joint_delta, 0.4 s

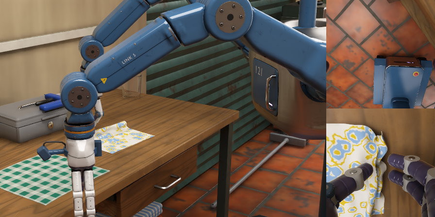R joints 134 18 87 -22 -43 53, 598 -354 52, 6 -7 -100, 63 -77 9, 18, tips 0 -18 145, 12 17 146, -12 17 146. L joints 125 0 66 0 -58 90, 660 225 70, 0 0 -100, 0 -100 0, 126, tips 0 75 145, 12 -74 147, -12 -74 147. Torso joints 616. Camera 717 1200 567, -21 -93 -29, -98 22 1

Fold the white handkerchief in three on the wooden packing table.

R526501541443528549501t500500500i500500500m500500500
